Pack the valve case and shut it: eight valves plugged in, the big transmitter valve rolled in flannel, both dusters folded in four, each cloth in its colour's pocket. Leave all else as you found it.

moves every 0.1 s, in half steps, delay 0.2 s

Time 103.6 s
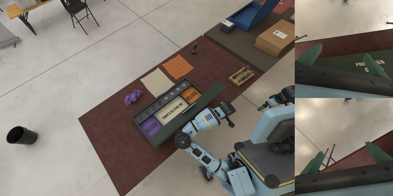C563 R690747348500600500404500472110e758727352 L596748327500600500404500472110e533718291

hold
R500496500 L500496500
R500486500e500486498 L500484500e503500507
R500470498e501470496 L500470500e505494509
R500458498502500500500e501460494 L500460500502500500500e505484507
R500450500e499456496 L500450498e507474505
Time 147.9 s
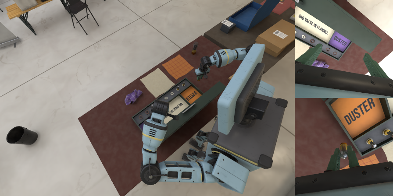C563 R590770431501600500405501470020e667699434 L502711316500600500447500415110e487690249

R408502456500484500500e393482518
R408506456498484500500e395492510
R406502459500482502500e396492500
R407504461500482502500e395494494
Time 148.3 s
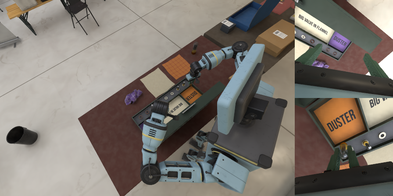C563 R570771421501600500409501459020e644696439 L502711316500600500447500415110e486690249

R405508465500480502500
R406516478500482500500
R406524490500484502500
R419548500500488502500
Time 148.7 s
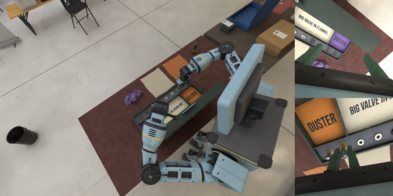C563 R549772413501600500416501446020e621695438 L502711316500600500447500415110e487690249

R435564509500492500500
R462566510502494500500
R487558504
R500544502
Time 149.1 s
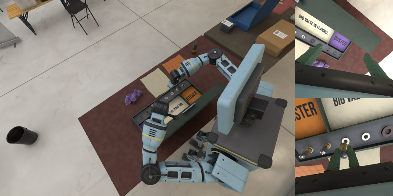C563 R533783413501600499420501440020e604700432 L502711316500600500447500415110e487690249

R502530500500500502500
R502514502
hold
hold
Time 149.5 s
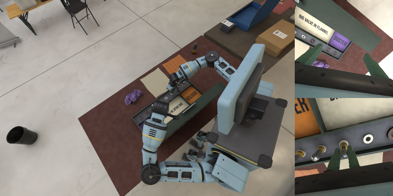C563 R533792413500600500421500439020e601706431 L502711316500600500447500415110e487690249

R500500500
hold
R500504500
R498506500
R498508500
R500508500
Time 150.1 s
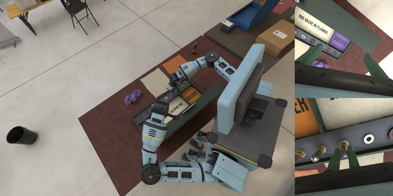C563 R532792413500600500421500439020e601707431 L502711316500600500447500415110e487690249

R500508500
R500508500
R500508500
R500508500
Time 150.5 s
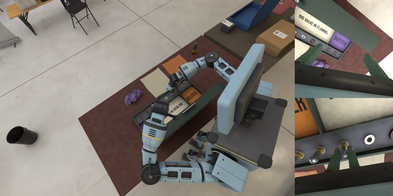C563 R532793413500600500421500439020e601707431 L502711316500600500447500415110e487690249

R502510500
R500512500
hold
hold
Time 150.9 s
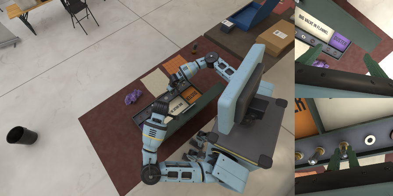C563 R532794413500600500421500439020e600708430 L502711316500600500447500415110e487690249

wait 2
R500508500
R500504500e496494497
R500502500
R500498500
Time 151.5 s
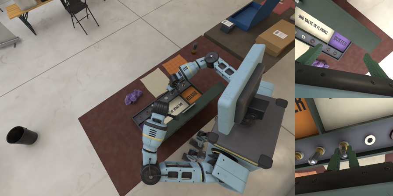C563 R532794413500600500421500439020e600708430 L502711316500600500447500415110e487690249

hold
hold
hold
hold
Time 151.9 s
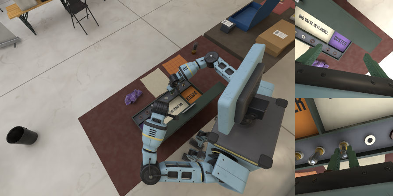C563 R532794413500600500421500439020e600707430 L502711316500600500447500415110e487690248

R500496500500500500516
hold
hold
R502502500
hold
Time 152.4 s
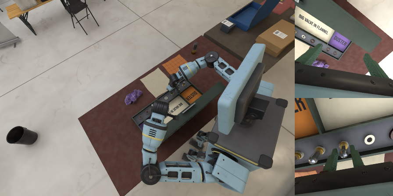C563 R532794413500600500421500439036e600706430 L502710316500600500447500415110e487689248

hold
hold
R500480500
R500456500
R511430498
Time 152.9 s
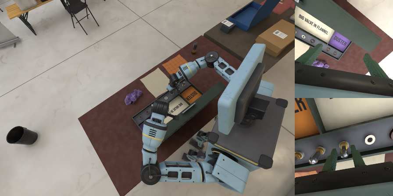C563 R532792413500600500421500439036e601706431 L502711316500600500447500415110e487690248

R527422495
R556434496
R584456498
R598478511500508498500
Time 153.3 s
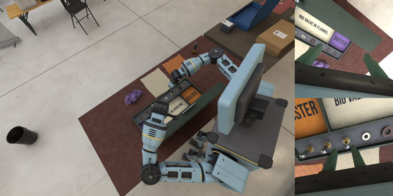C563 R536779412499600500421500439036e605700433 L502711316500600500447500415110e487689248

R598490521500514498500
R596496529498518498500e599494513
R593496535498520500500e602496508
R595498539500520500500e606502500
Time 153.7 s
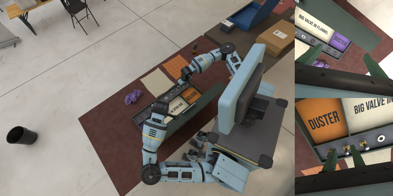C563 R557774415500600501417500444036e624696438 L502711316500600500447500415110e487690248

R596500543500520498500
R591496546500520498500
R591502548498518498500
R589500550500518500500
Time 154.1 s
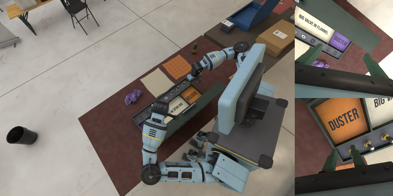C563 R577773425500600500409500458036e647697438 L502710316500600500447500415110e487689248

R589498548500520500500
R589498546500520500500
R592500544500518498500
R592500544500518498500
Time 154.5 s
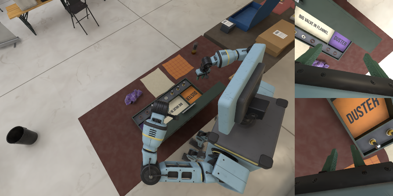C563 R599773436500600500404499473036e674701430 L502711316500600500447500415110e487689248

R590498544500518500500e573520452
R592500542500520500500e566524449
R592502541500520498500e558520449
R595500539502522498500e554510448
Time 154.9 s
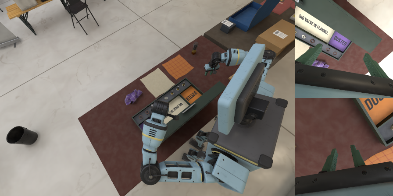C563 R619773446500600499401500487036e691705420 L502711316500600500447500415110e487690249

R596502533500524498500e547510449
R596500529500526500500e546514445
R601502526500526500500
R599500525502526500500
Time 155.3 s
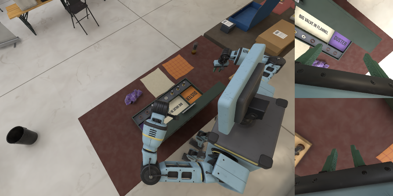C563 R637773453500600500400500502036e699707411 L502711316500600500447500415110e487689248

R600502522500526498500e530506455
R599502517500526498500e526506458
R599502515500526500500e524506457
R602502512500526500500e521504459
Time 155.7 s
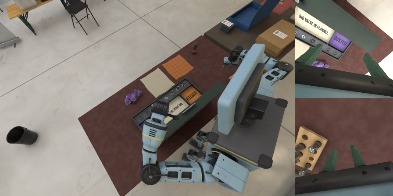C563 R662773458500600500403500524036e709709398 L502710316500600500447500415110e487689248

R600502511500524498500e516504466
R602504510500526498500e513504472
R602504510500526500500e510504475
R602504508500526500500e510500477
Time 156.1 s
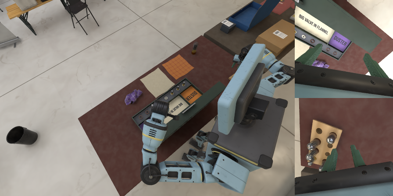C563 R681774461500600500408500540036e712710392 L502711316500600500447500415110e487689248

R599508503500528498500e507500483
R601508501500530498500e504502487
R599508501500532498500e501504492
R593512500502532500500e501506496
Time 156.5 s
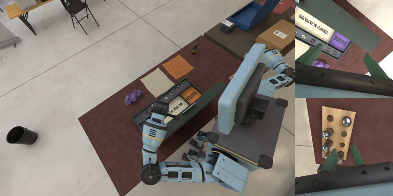C563 R703775462500600499419500558036e714710387 L502711316500600500447500415110e487689248

R584520498502530500500e500508502
R566546495500524498500e495520505
R543570497500518498500e490530510
R520578500e488534512
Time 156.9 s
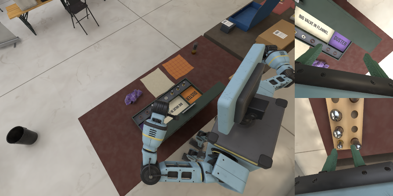C563 R724781462500600500436500577036e713713386 L502710316500600500447500415110e487689248

R506570501e488532512
R500552500e490526508
R500536500
R500520500
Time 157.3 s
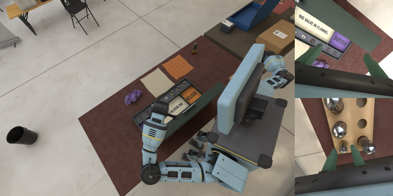C563 R727796462500600500439500579036e711720389 L502711316500600500447500415110e487690249

hold
R500500500
hold
R500500500500500500495
R500500500
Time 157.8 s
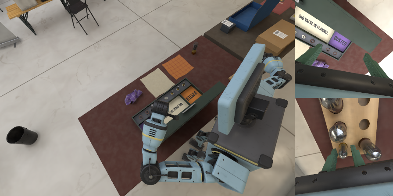C563 R727798462500600500439500579036e710721390 L502711316500600500447500415110e487690248

R500500500500500500495
R500500500500500500495
R500500500500500500495
R500500500500500500495
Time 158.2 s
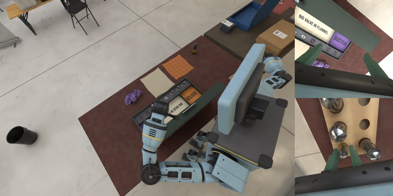C563 R727798462500600500439500579028e710721390 L502711316500600500447500415110e487690248

R500500500500500500495
R500500500500500500495
hold
R500500500500500500495
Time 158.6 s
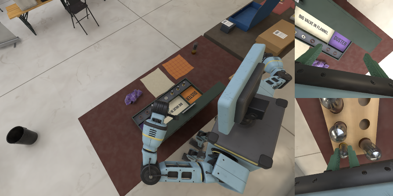C563 R727798462500600500439500579020e710721390 L502711316500600500447500415110e487690248

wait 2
R500490500
R500476500
R498456500
R498438500
R496420499498498500500e512466488
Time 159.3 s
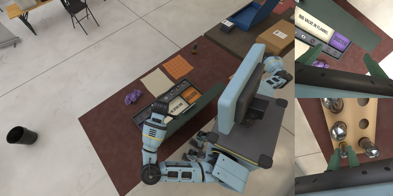C563 R727795462500600500439500579020e711718388 L502711316500600500447500415110e487690248

R490410500500494500500e512466488
R469420505500486500500e509466493
R446440505498480500500e505474497
R424464505500474500500e503488496
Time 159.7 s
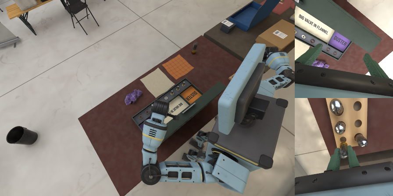C563 R726779462500600500437500578020e714712386 L502711316500600500447500415110e487689248

R412484503500468500500
R407494500500468502500
R401496499500470502500e496498513
R401498497498472502500e493502517
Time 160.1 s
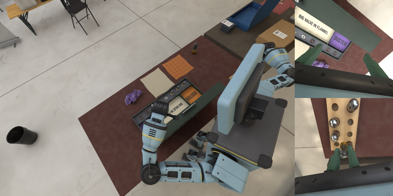C563 R711771463501600500423501564020e714708386 L502711316500600500447500415110e487690249

R399498497498472500500e492498521
R397498494500474500500e490498525
R398498492500474502500e487500528
R400500491500474502500e484500532
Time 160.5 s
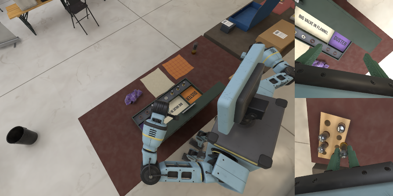C563 R689770462501600500411501546020e713708389 L502711316500600500447500415110e487690249

R400498489500476502500e481498537
R399500484500476500500e479498539
R397500484500476500500e474498544
R400500482500474500500e472496546
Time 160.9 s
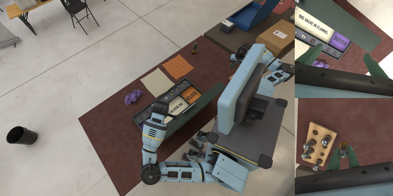C563 R667770460500600500404500528020e710707396 L502711316500600500447500415110e487689249

R400498480500474502500e465494551
R403498475500474502500e463494548
R404500471498474500500
R404498467500476500500
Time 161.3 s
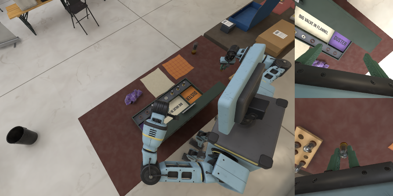C563 R645769456501600500400500509020e703706406 L502710316500600500447500415110e487689248

R405498463500480502500
R410500460500484502500
R408502458500486500500
R408502456500488500500
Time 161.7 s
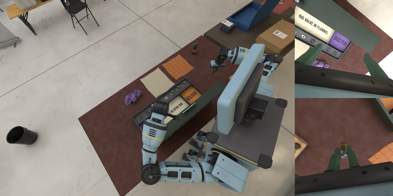C563 R624769448501600500400501492020e694704417 L502711316500600500447500415110e487690249

R411500454500488502500
R411500452500486502500
R411502452498486500500
R413502452498488500500e410484539
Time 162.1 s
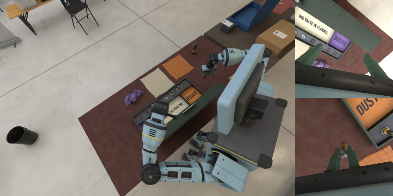C563 R604769439500600500402500482020e680701427 L502711316500600500447500415110e487690249

R413500452500488500500e409484533
R412498448502486502500e402484527
R414504446500486500500e399488521
R412502448500488502500e396490514
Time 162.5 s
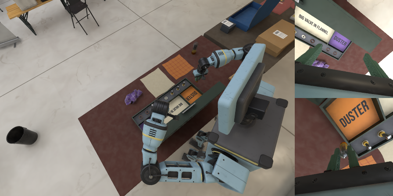C563 R585769428500600500404500472020e660698436 L502710316500600500447500415110e487689248

R412502448500488502500
R413506450500486500500
R409498452500484502500
R411504452498486500500
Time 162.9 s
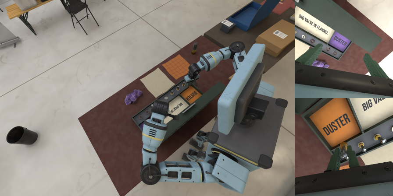C563 R564771415501600500408501462020e631696439 L502711316500600500447500415110e486690249

R410506456500486500500
R408504459500484502500e403498473
R405506465500482502500
R407514476500484500500
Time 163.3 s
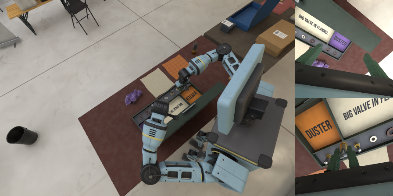C563 R547771406501600500412501453020e614697436 L502711316500600500447500415110e487690249

R411526484500486500500
R419546500502488502500
R434566509502492502500
R462568510500494502500
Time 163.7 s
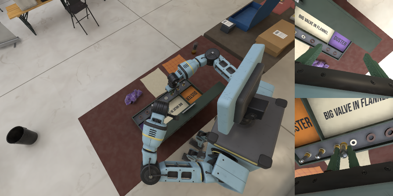C563 R526774400501600500418501443020e595699428 L502711316500600500447500415110e487690249

R487558506
R501542504
R504528503
R502514502
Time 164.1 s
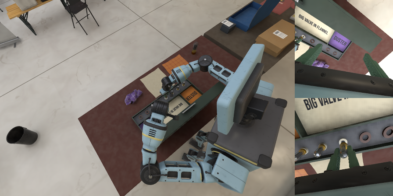C563 R517788401500600500421500439020e587707422 L502711316500600500447500415110e487690249

hold
R500502500
hold
hold
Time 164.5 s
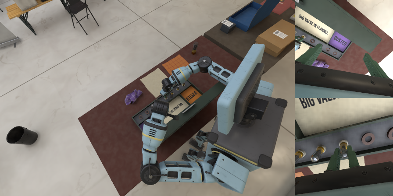C563 R517791401500600500421500439020e587709422 L502711316500600500447500415110e487690249

R500502502
R497504504
R498508502
R500508500
